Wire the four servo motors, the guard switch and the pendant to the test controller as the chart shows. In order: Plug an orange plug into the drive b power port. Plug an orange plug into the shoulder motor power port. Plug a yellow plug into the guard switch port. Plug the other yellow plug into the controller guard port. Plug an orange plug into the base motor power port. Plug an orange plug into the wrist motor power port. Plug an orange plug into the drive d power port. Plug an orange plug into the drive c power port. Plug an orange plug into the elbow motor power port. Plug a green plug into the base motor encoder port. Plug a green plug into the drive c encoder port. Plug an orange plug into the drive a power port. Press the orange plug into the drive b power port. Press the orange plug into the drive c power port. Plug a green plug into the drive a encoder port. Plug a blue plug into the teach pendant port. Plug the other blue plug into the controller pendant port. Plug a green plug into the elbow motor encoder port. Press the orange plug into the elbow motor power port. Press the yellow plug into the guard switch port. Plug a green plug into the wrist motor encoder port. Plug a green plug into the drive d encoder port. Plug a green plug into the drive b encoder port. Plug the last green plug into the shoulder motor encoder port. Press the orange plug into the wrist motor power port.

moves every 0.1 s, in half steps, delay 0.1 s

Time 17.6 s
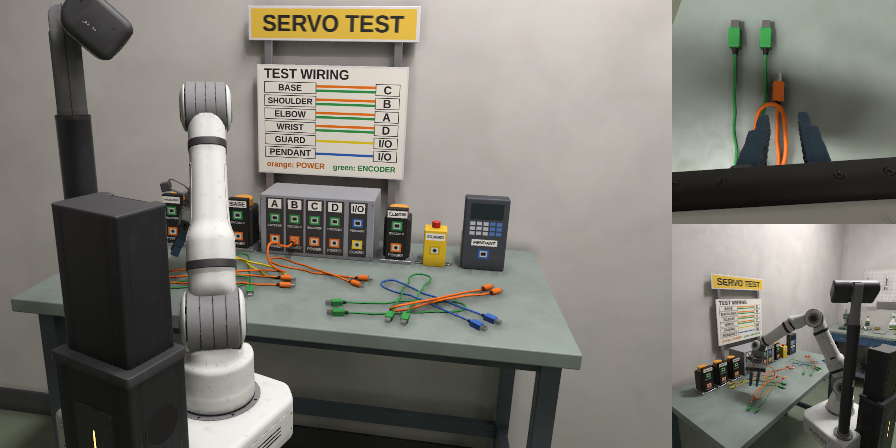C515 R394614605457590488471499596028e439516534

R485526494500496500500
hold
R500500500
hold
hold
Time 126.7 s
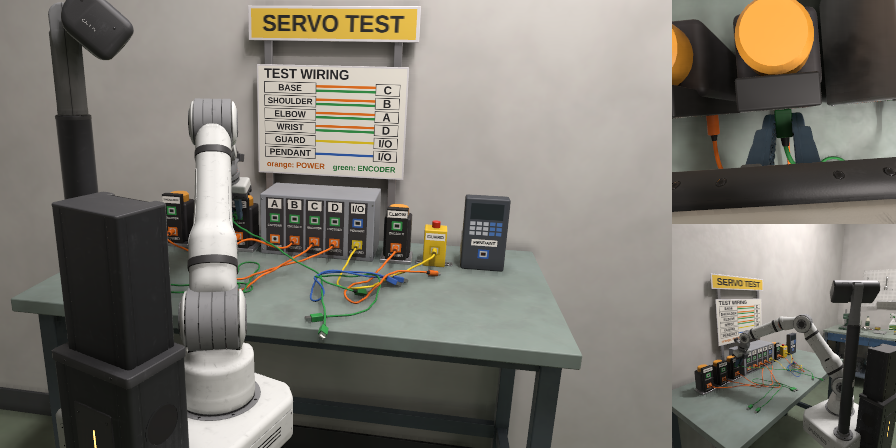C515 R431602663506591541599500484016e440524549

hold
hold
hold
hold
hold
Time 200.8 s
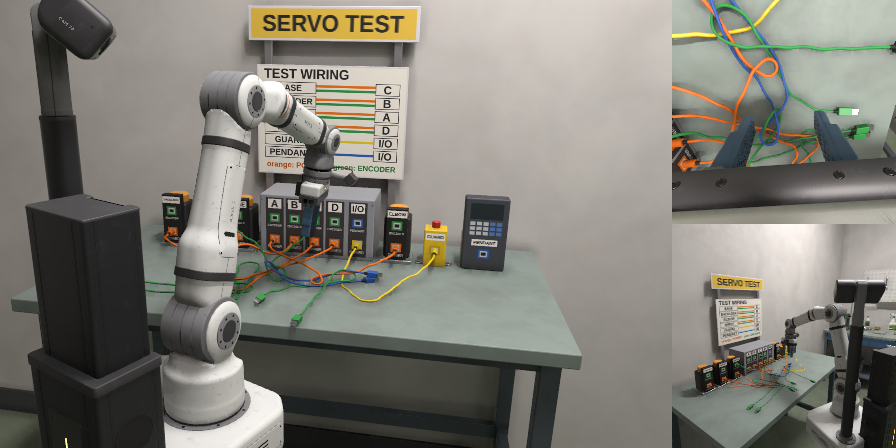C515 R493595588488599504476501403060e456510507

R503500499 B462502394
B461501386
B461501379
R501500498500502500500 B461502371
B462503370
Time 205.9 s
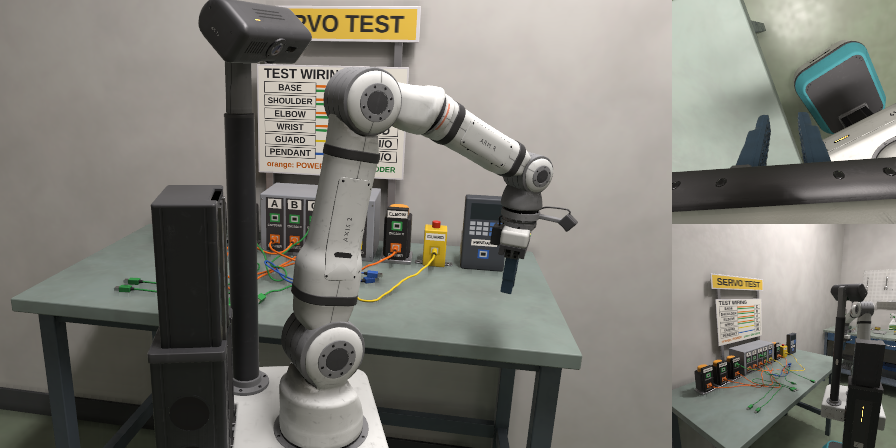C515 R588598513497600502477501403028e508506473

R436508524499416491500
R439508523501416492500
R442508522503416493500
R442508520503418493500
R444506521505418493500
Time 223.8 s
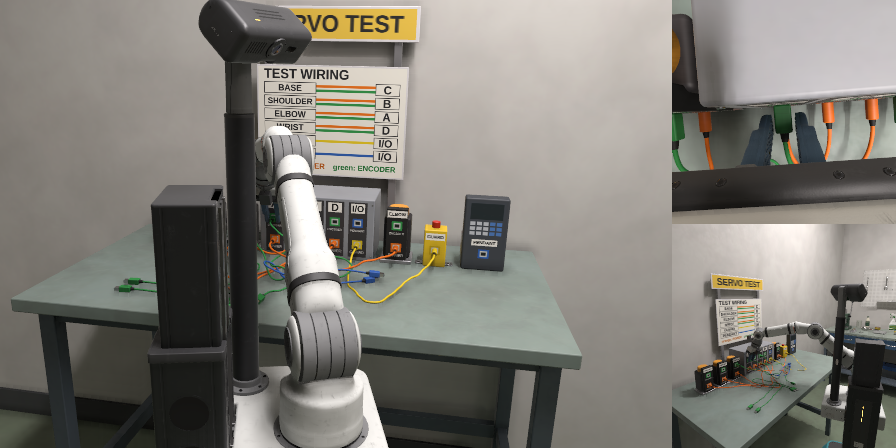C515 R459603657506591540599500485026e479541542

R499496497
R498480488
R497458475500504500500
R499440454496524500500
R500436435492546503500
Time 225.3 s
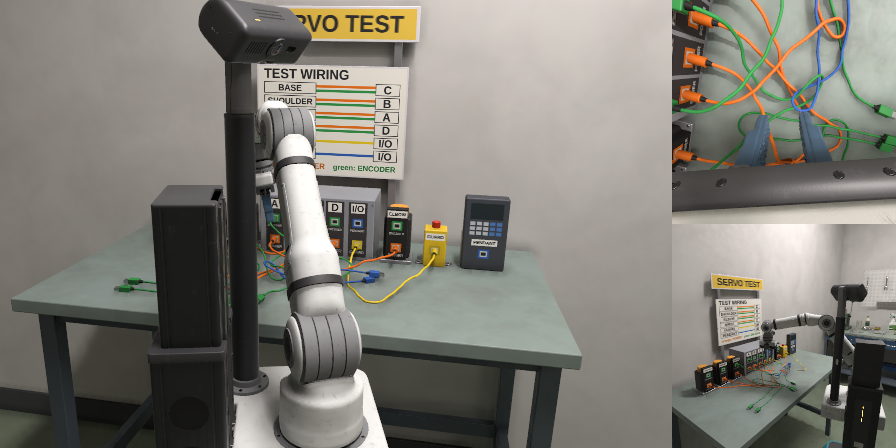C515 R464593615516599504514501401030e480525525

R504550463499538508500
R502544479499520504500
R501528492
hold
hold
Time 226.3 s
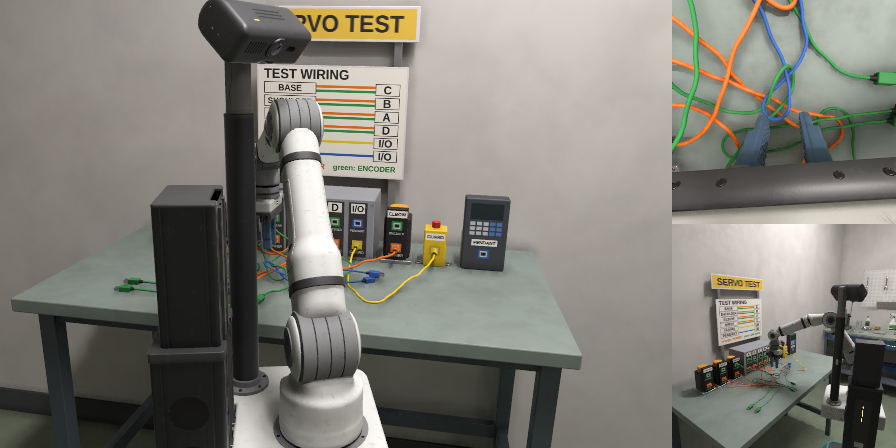C515 R465610605502600501485501401029e484522521

R500556494503496520500
R500546494501498509500
R500534496
R501524496
hold
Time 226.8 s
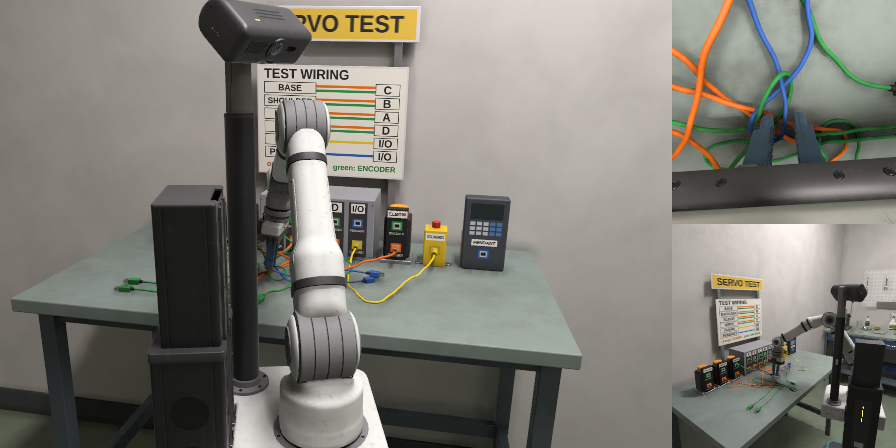C515 R465624603488599502488501401020e487523523

hold
hold
hold
R500500500
hold
R500500500500500500497
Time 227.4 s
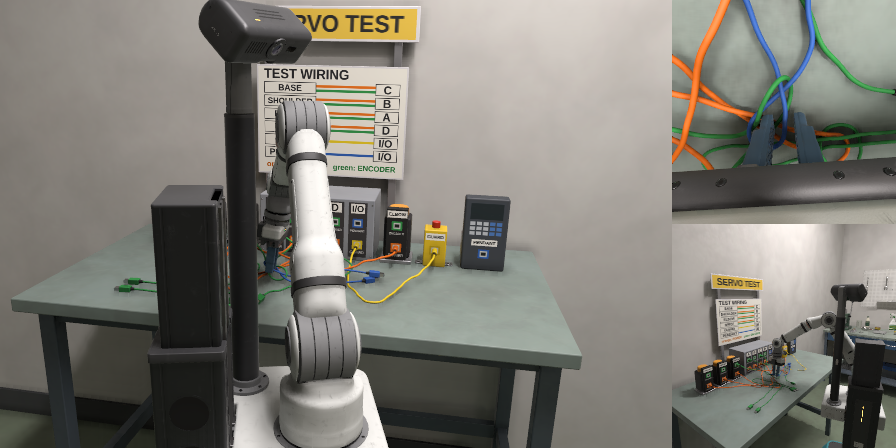C515 R465624603488599503488501401020e487523523

R500500500500500500496
hold
R500500500500500500497
hold
R500500500500500500497
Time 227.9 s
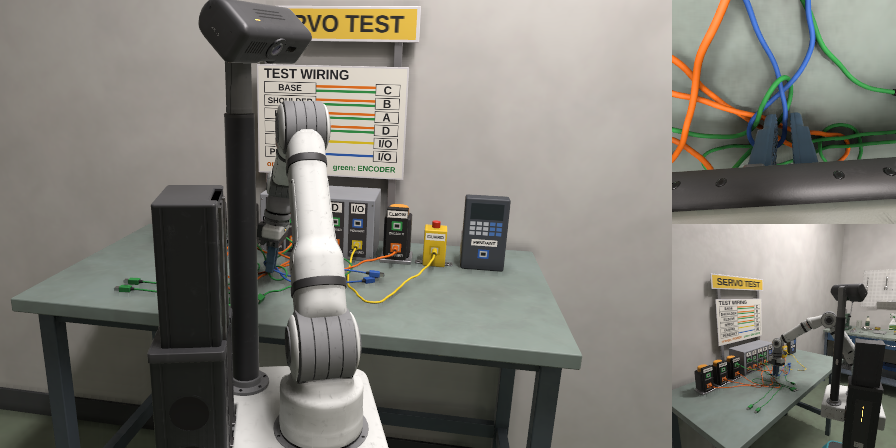C515 R465625603488599503488501401013e487523523

hold
R500498500500500500497
hold
hold
R496496500
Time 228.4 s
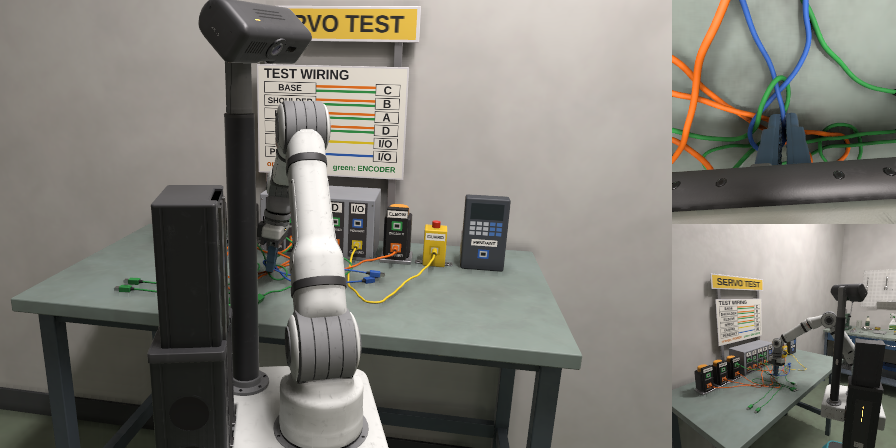C515 R465624603488599503488501401005e487523523

R487490501
R474482505
R461478510
R453482516
R449488520
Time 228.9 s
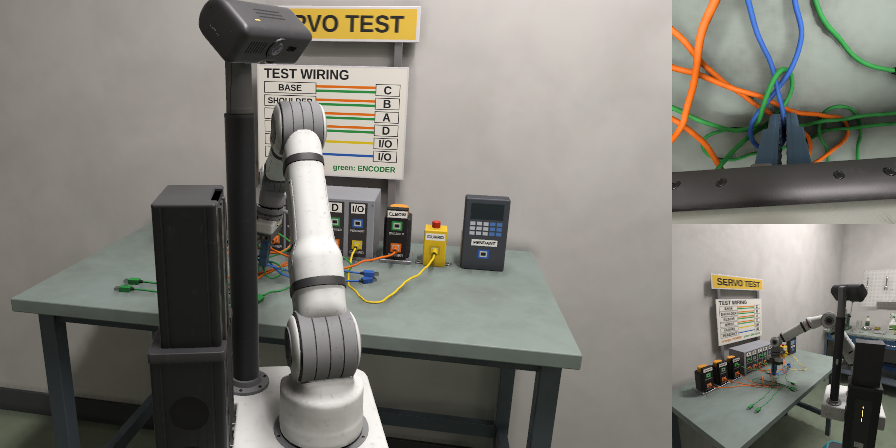C515 R458620605488599503488501401005e484523523

R447494524
R447496524
R447496524
R447496524
R449498525
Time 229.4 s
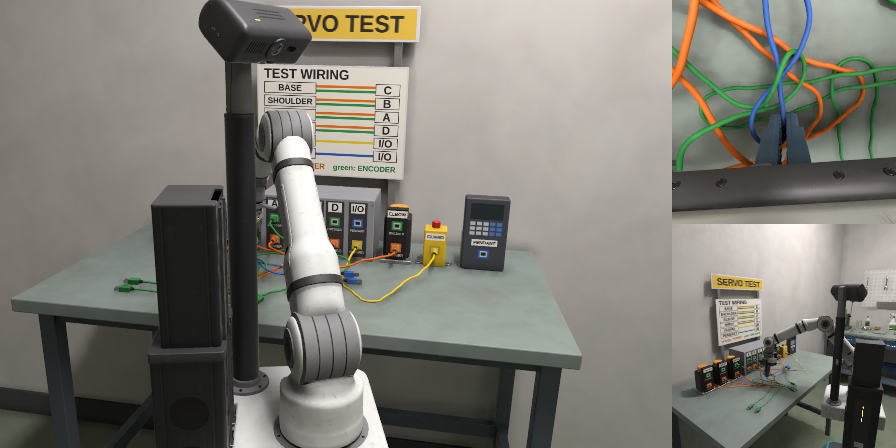C515 R445619611488599502488501401005e479528528

R452498522
R460496518
R469496513
R479498509
hold
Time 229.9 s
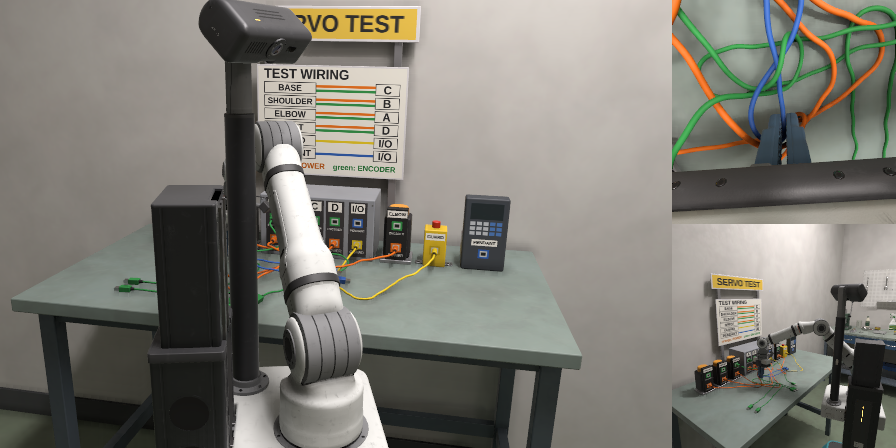C515 R435619615488599502488501401005e473533532

hold
hold
hold
hold
hold
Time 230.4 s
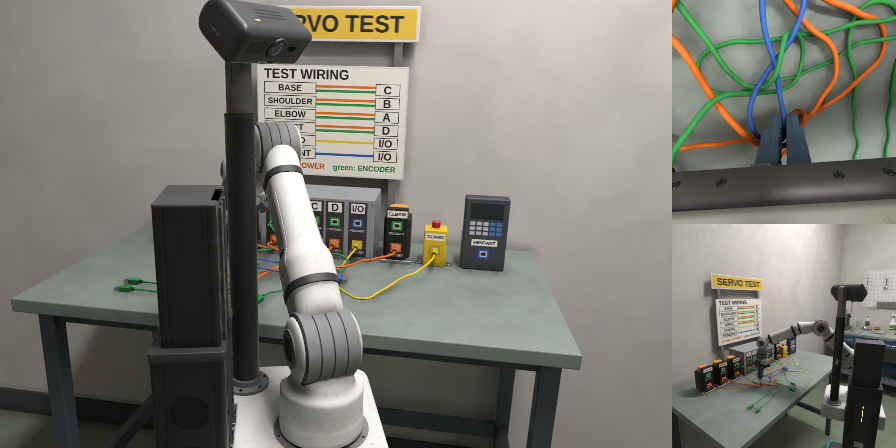C515 R435619616488599503488501401005e472534533

R508496497
R516490491
R521480491
R519470495502500501500
R506466500
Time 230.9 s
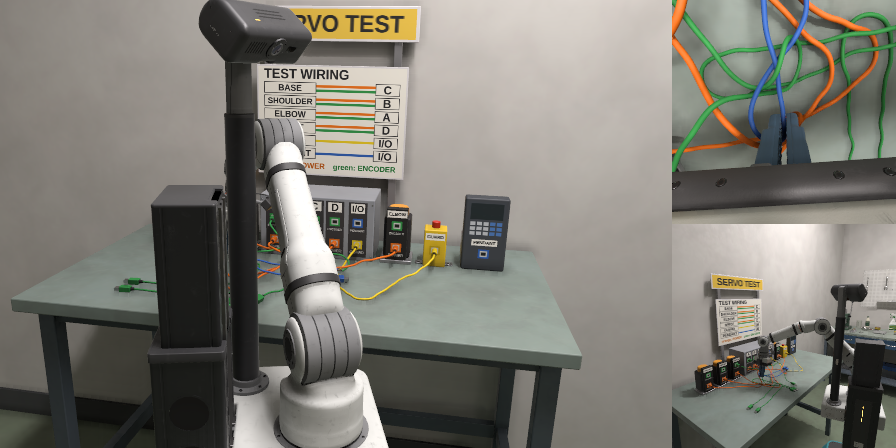C515 R438615614487599503488501401005e475531530

R491466507
R471478514
R460490518
R456498519
R453500520
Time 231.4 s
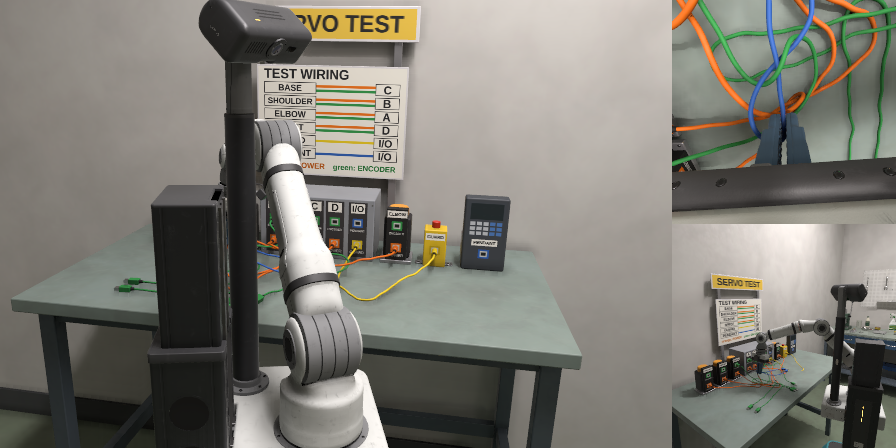C515 R433610617488599503488502401005e473533532

R454500518
R454500518
R457498515
R462498513
R470498511
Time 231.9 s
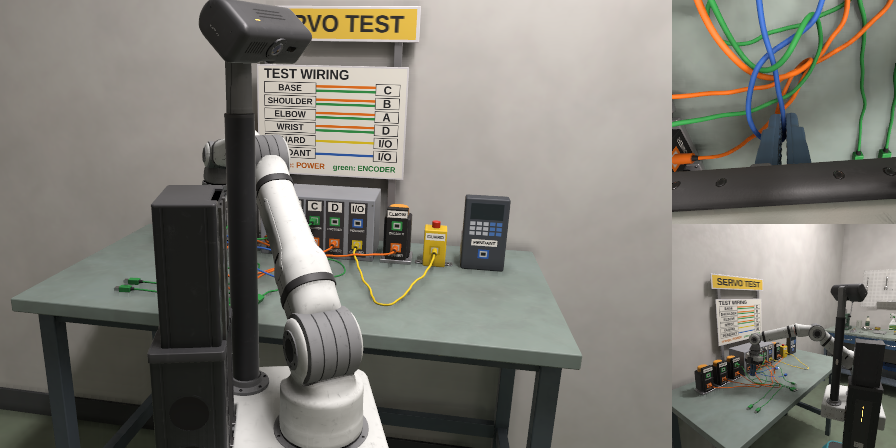C515 R421610622488599503488502401005e466541537

R477500508
hold
hold
R500498500
hold
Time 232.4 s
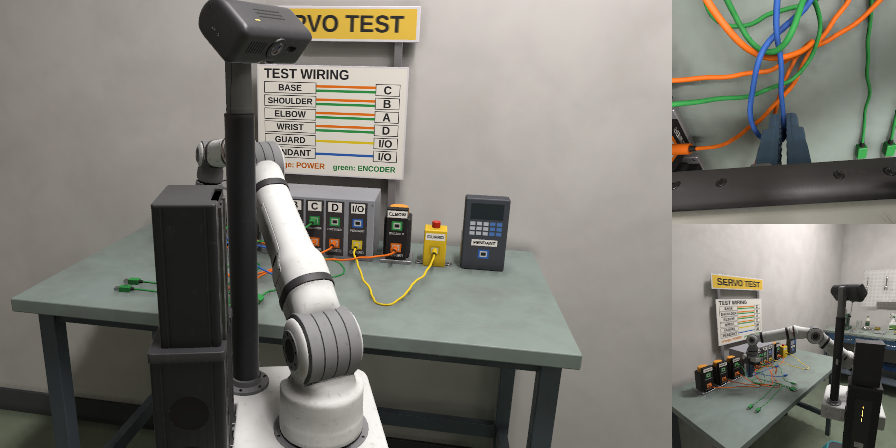C515 R418610623488599503488502401005e463544539

hold
hold
hold
hold
hold
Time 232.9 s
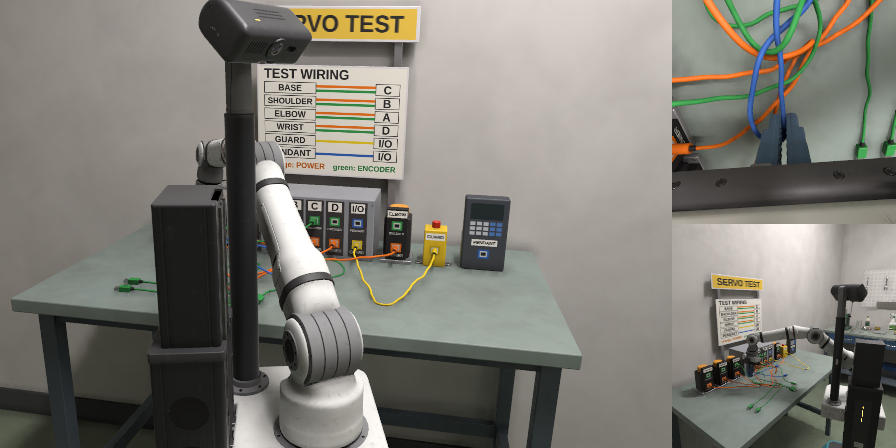C515 R418610623487599503488502401005e463544539

hold
hold
hold
hold
R491500501
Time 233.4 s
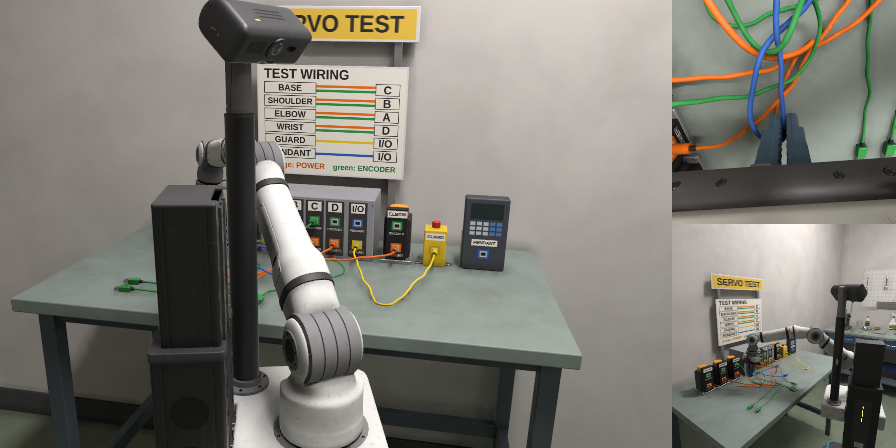C515 R418610623487599503488502401005e463544539

R480502501
R469502503
R464502503
R460502503
R458502503
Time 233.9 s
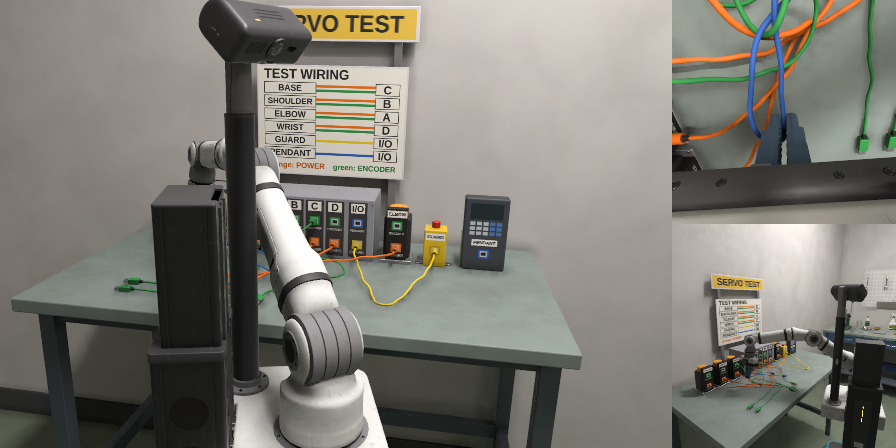C515 R410610623487599503488502401005e459549541

R462502504
R466502504
R473500502
R480500501
R489500500
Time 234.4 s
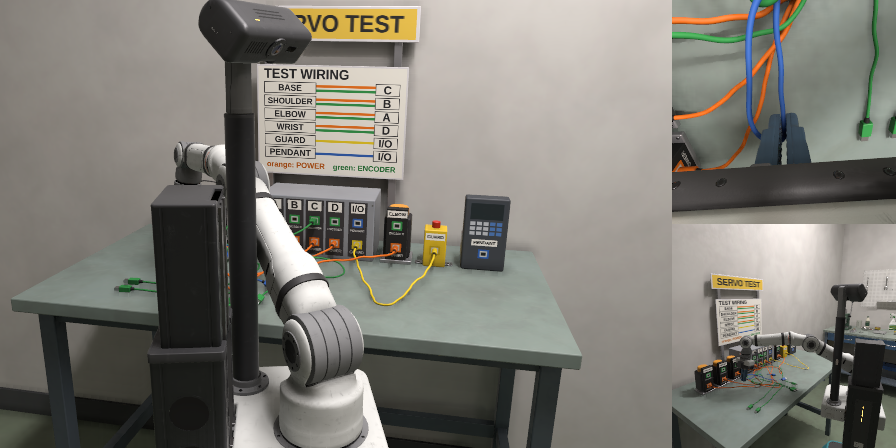C515 R403611624488599503488502401005e455555543

hold
hold
hold
hold
hold
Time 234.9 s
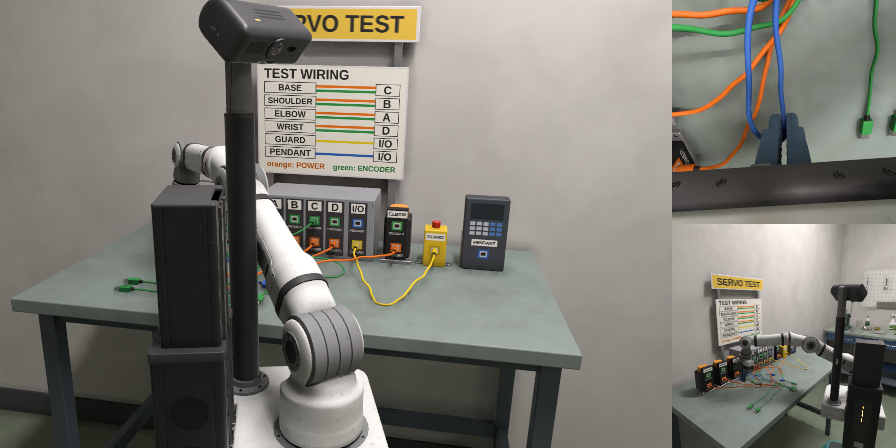C515 R402611624487599503488502401005e454557543

hold
hold
hold
R500498500
R499492502e499500504
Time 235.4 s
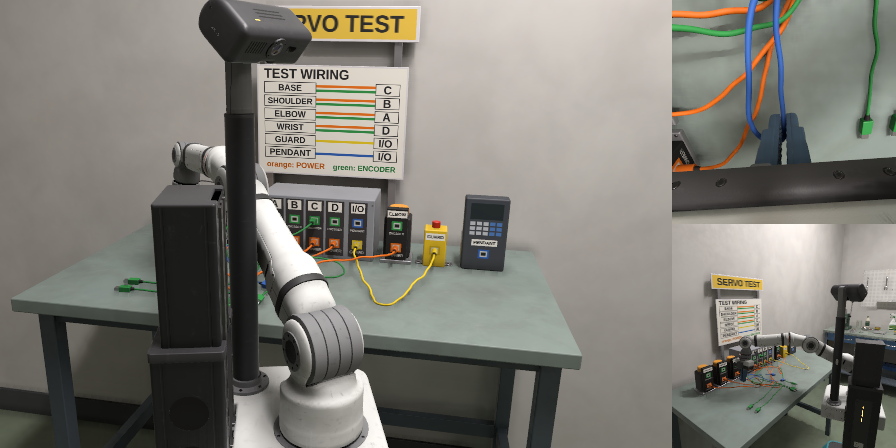C515 R402611624487599503488502401005e454556543

R499480502e499488504
R500468500e499472502
R498454499e499464502
R498450499e499462502
R498454499e499462502
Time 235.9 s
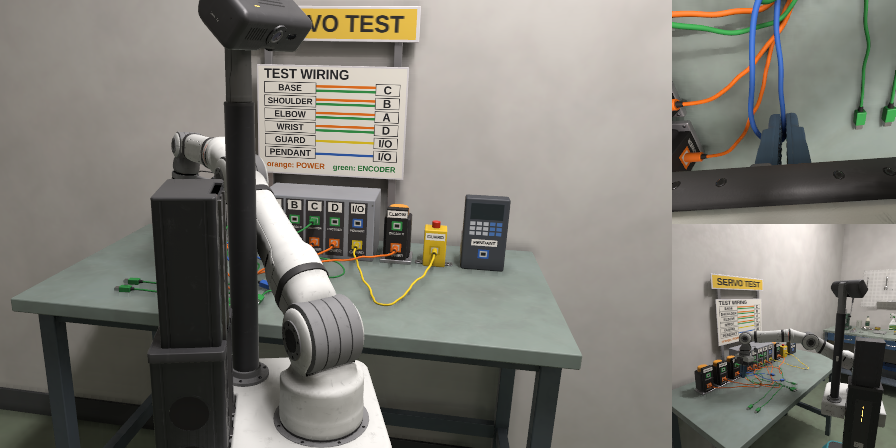C515 R402602624487599503488502401005e454550544

R501462498e499462502
R500464500e499464502
R500464500e499464502
R500462500e499464502
R500462500e499464502
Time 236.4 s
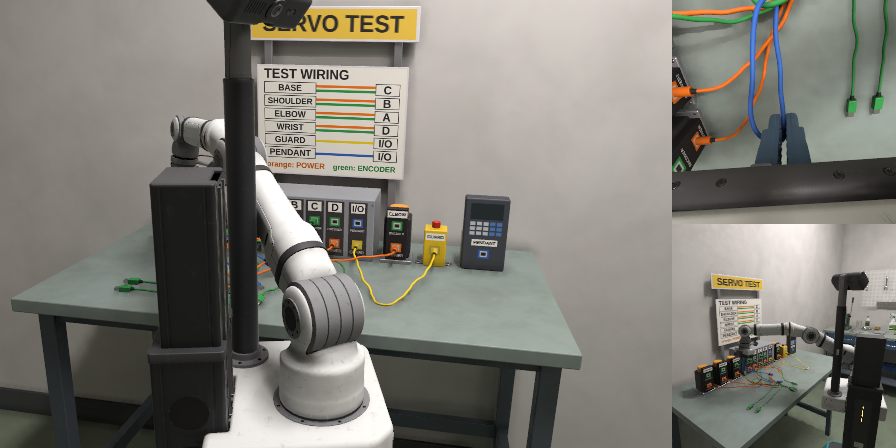C515 R402592624488599503488502401005e454541543

R500464500e499464502
R500464500e499464502
R498464499e499464502
R498462499e499464502
R498466499e499464502
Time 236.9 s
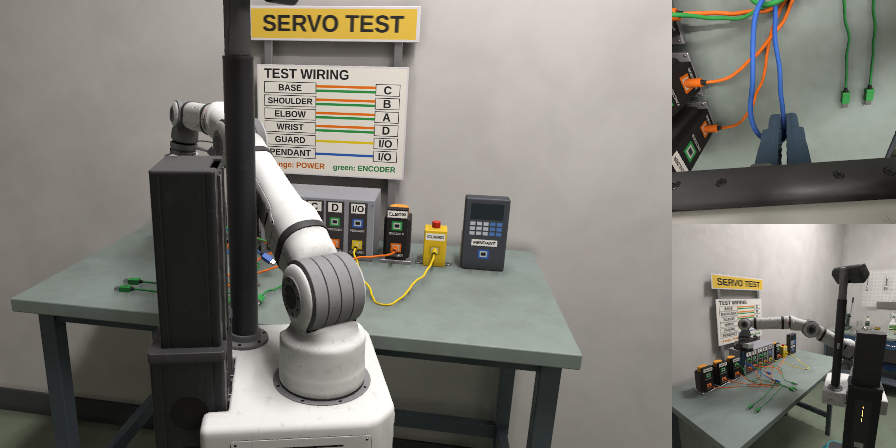C515 R402584624487599503488502401005e454533544

R500464500e499464502
R502464501e499462502
R500462500e499462502
R500468500e500460500
R501480498e500468500
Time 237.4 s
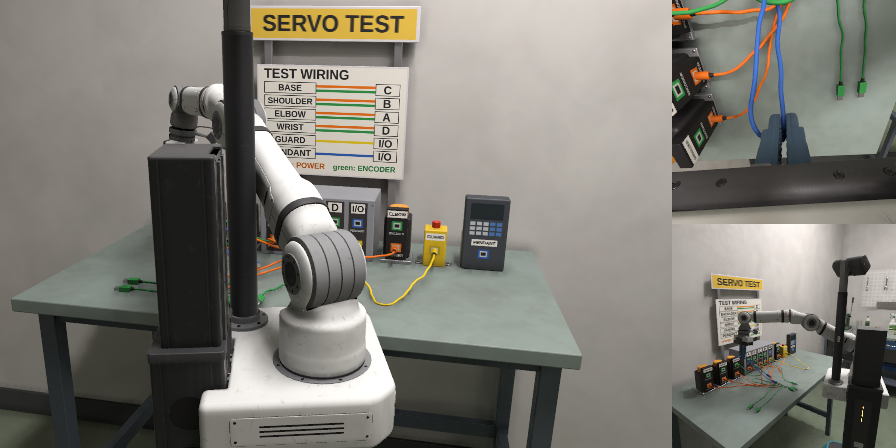C515 R402575624487599503488502401005e454524544

Re500482500
R500500500
hold
hold
hold
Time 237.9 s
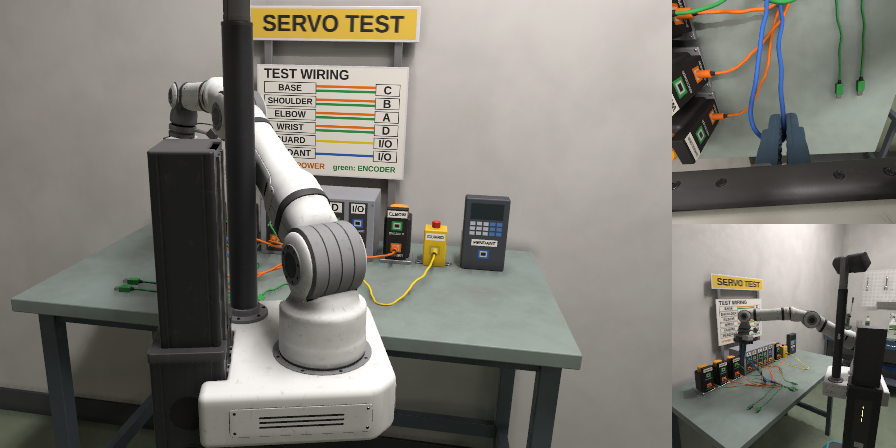C515 R402574624487599503488502401005e454520543

hold
hold
hold
hold
hold
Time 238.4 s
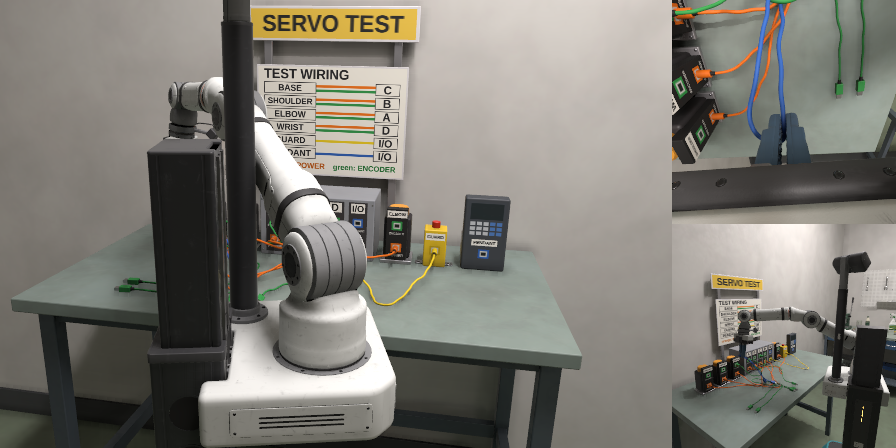C515 R402573624487599503488502401005e454520543

hold
hold
R508484497
R515468495499500502500
R522450494500500506500
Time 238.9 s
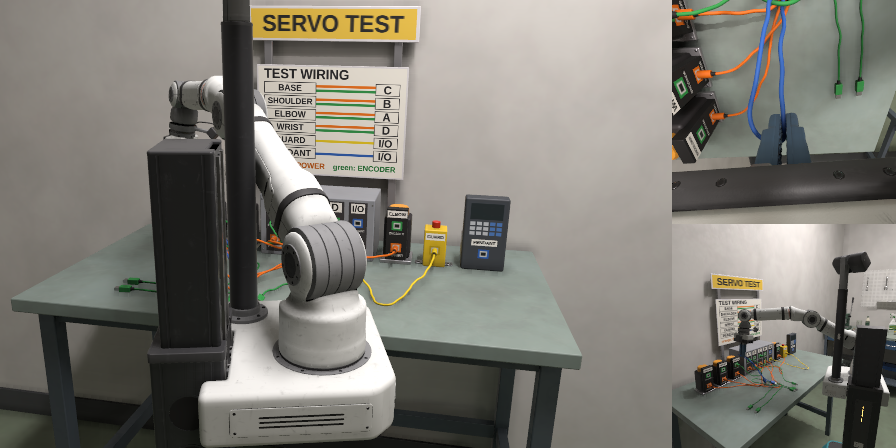C515 R403572624487599503488502401005e454519543

R526442493501500509500
R530436490503500514500
R530432489503500519500
R530430489503500520500
R530432490503500520500
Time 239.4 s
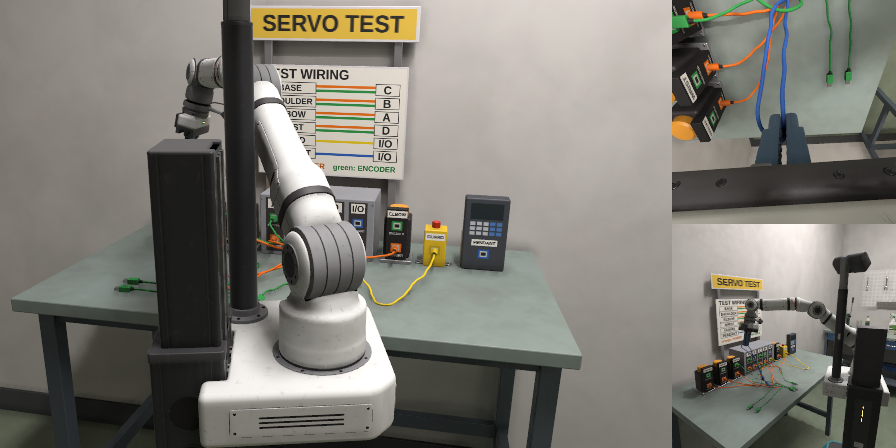C515 R410555621474596505487502401005e464504537

R530434490503500520500
R530434489501500518500
R530438490501500513500
R525446491500500511500
R520458493
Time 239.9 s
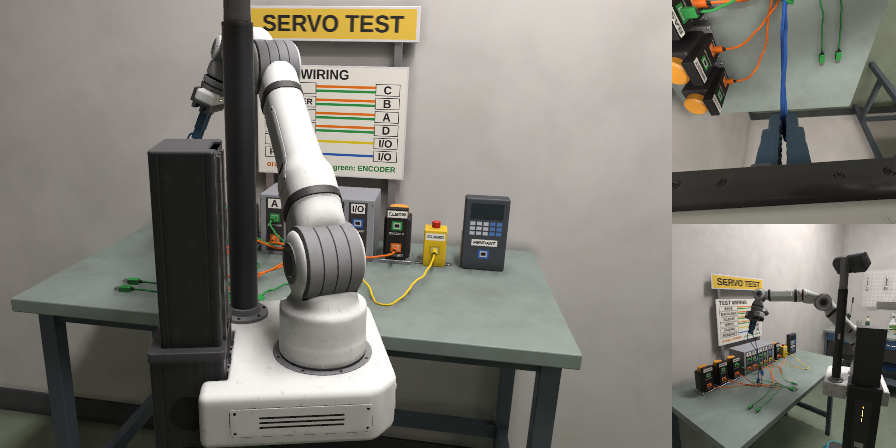C515 R417541619461592506487501401005e472496531

R515468495501500503500
R507482499
R503492499
hold
hold
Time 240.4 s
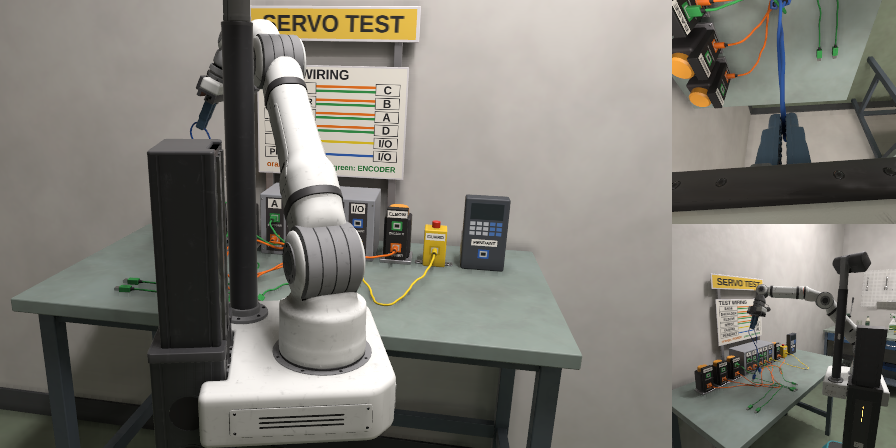C515 R420536618460591507487502401005e474493530

hold
hold
hold
hold
hold
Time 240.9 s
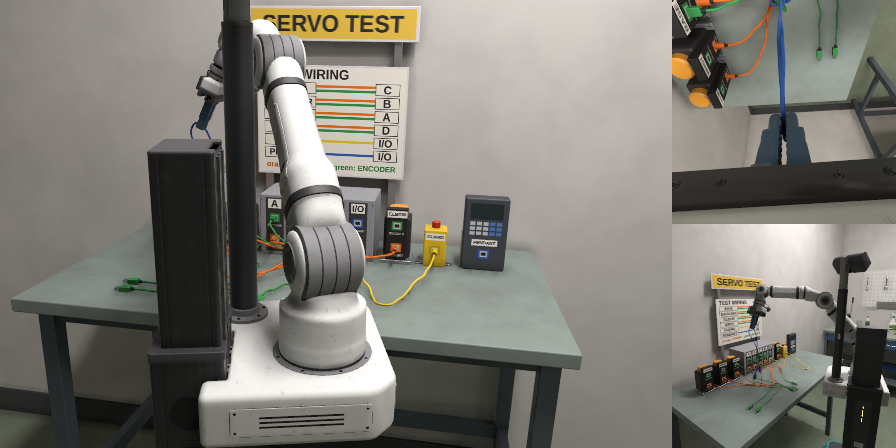C515 R420536618460591507487502401005e474493530

hold
hold
R503492503
R508484507499500502500
R513474512500500504500
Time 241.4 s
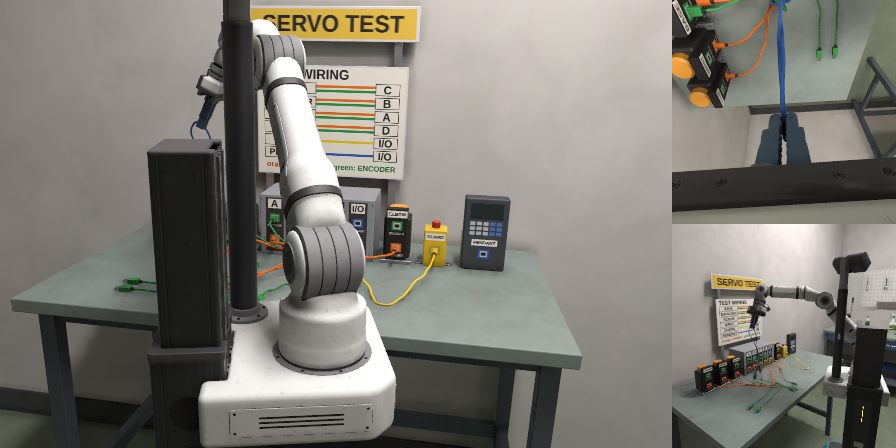C515 R420535619460591507487502401005e474493530

R514468512500500504500
R514464512501500507500
R513462512503500510500
R511458509502500512500
R509454504501500513500
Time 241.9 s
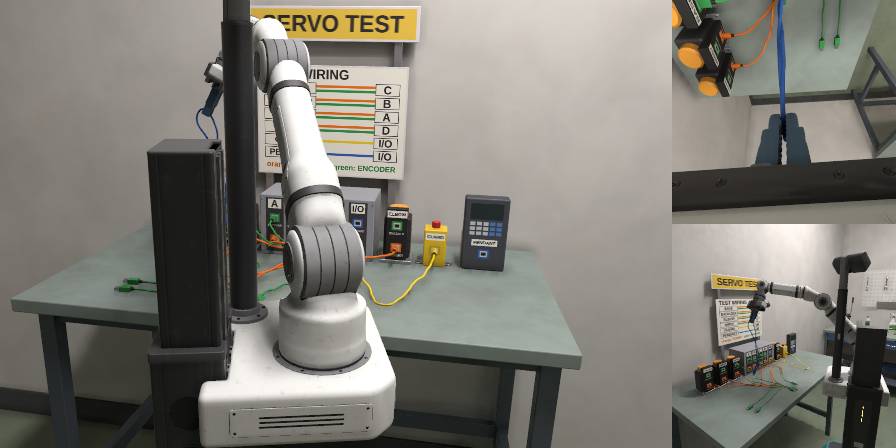C515 R423526622454588508487502401005e476495533

R506454500503500514500
R507454499503500514500
R507454499503500514500
R506456500501500513500
R506458500501500513500
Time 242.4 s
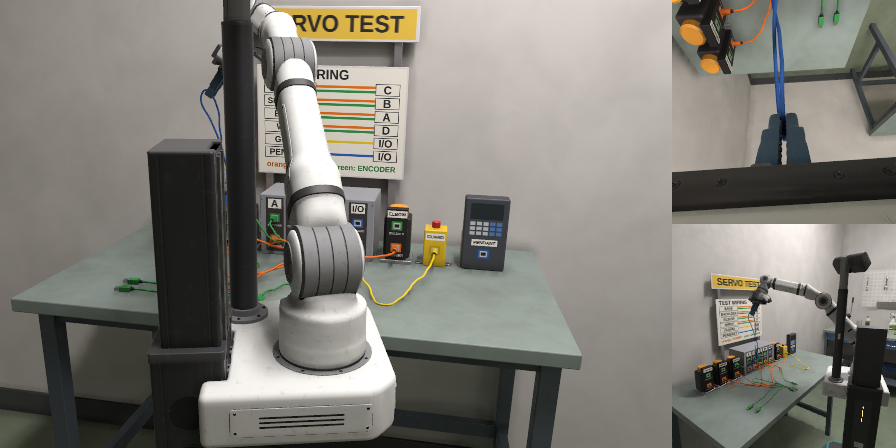C515 R425515622443582509487502401005e480494533

R507458499500500511500
R507460499501500507500
R504466500500500504500
R502474501
R502480501
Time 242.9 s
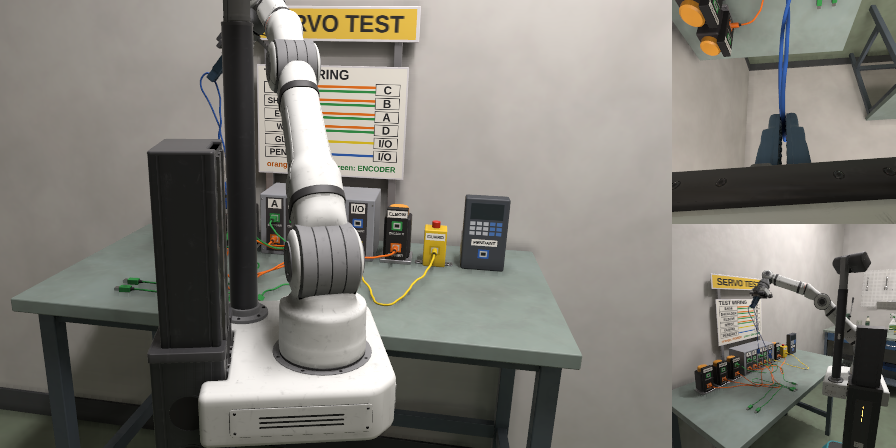C515 R426506622438578510486502401005e481495534

R502490501
hold
hold
hold
hold
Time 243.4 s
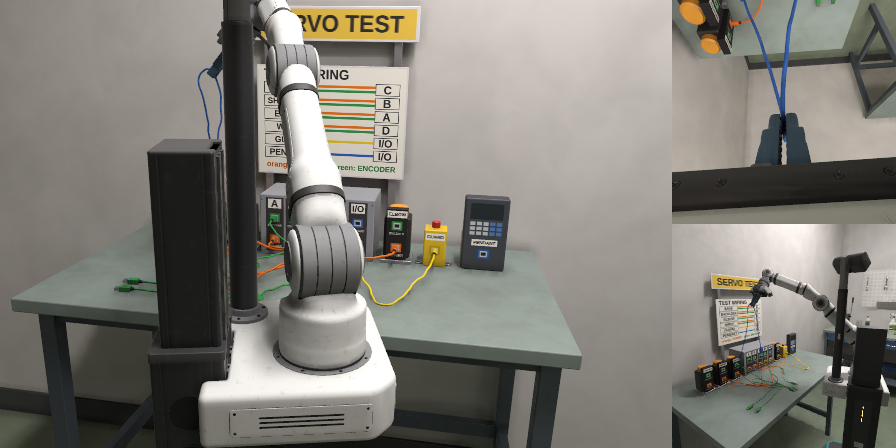C515 R427504622438578510486501401005e481497536

hold
hold
hold
hold
hold
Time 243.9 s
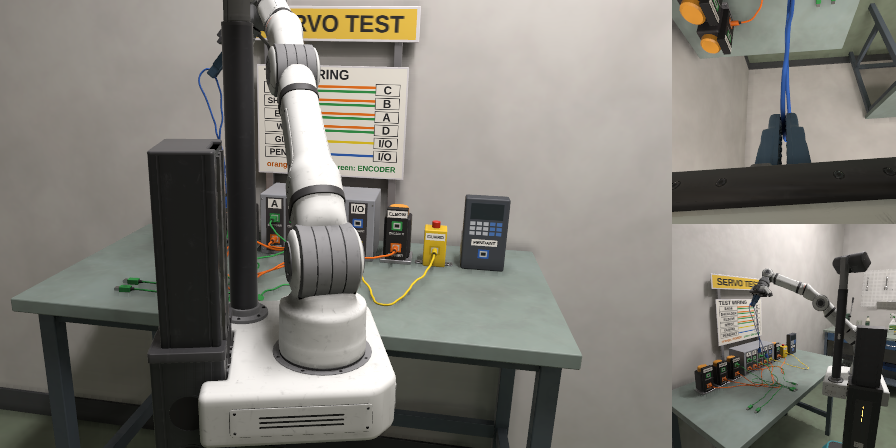C515 R427504622438578510487501401005e481497536

hold
hold
hold
hold
hold
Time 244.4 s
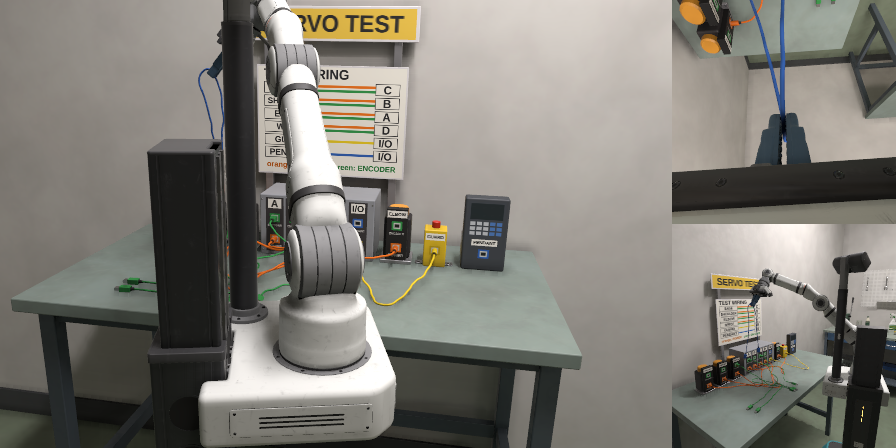C515 R427504622438578510487501401005e481497536

hold
hold
hold
hold
hold
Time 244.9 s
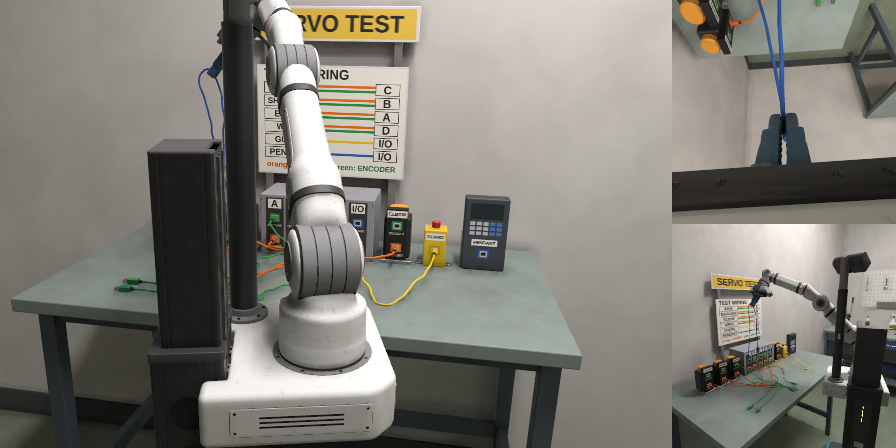C515 R427504622438578510487501401005e481497536

hold
hold
hold
hold
hold
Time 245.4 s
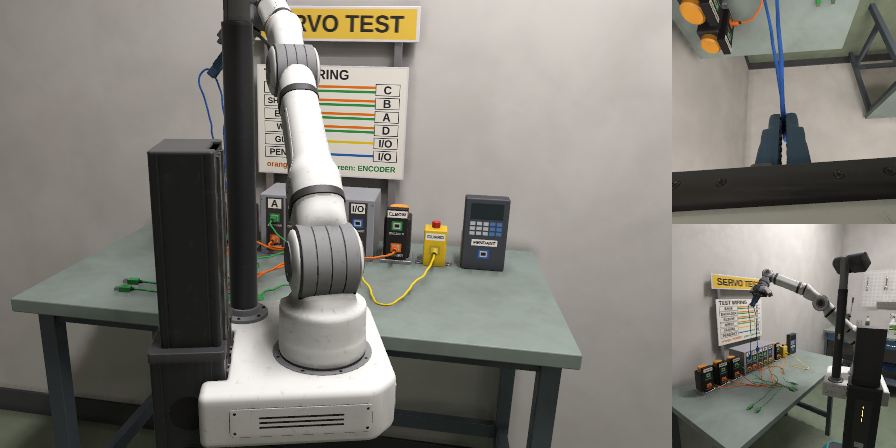C515 R427504622438578510487501401005e481497536

hold
hold
hold
hold
hold
